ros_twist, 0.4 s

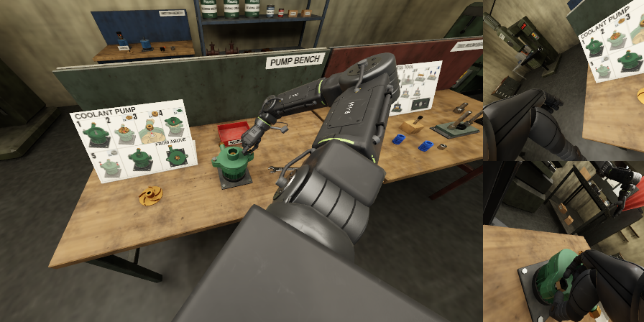R 342 -483 122, 14 3 -99, 22 97 7, 15, tips 14 19 91, 14 56 92, 6 38 54, -8 34 49, -18 33 44. L 559 102 305, 0 0 -100, -100 0 0, 81, tips 13 10 103, 18 -89 104, 3 -90 105, -11 -90 102, -24 -88 86. Base. Head -56 48. Camera 98 -68 599, 38 -56 -74, -83 -56 0

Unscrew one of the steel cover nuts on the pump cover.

right_twist: {linear: {x: -0.004, y: -0.009, z: 0.001}, angular: {x: 0.16, y: 0.16, z: -1.96}}
right_gripper: {position: 0.015}
right_thumb: {thumb_x: 0.000, thumb_y: 0.005, thumb_z: 0.000}
right_index: {index_x: 0.000, index_y: 0.000, index_z: 0.000}
right_middle: {middle_x: -0.002, middle_y: -0.002, middle_z: 0.014}
right_ring: {ring_x: 0.000, ring_y: 0.000, ring_z: 0.008}
right_little: {little_x: 0.001, little_y: -0.003, little_z: 0.010}
left_twist: {linear: {x: 0.000, y: 0.000, z: 0.000}, angular: {x: 0.00, y: 0.00, z: 0.00}}
left_gripper: {position: 0.081}
left_thumb: {thumb_x: 0.000, thumb_y: 0.000, thumb_z: 0.000}
left_index: {index_x: 0.000, index_y: 0.000, index_z: 0.000}
left_middle: {middle_x: 0.000, middle_y: 0.000, middle_z: 0.000}
left_ring: {ring_x: 0.000, ring_y: 0.000, ring_z: 0.000}
left_little: {little_x: 0.000, little_y: 0.000, little_z: 0.000}
cmd_vel: {linear: {x: 0.000, y: 0.000}, angular: {z: 0.000}}
head: {pan: 0.00, tilt: 0.00}
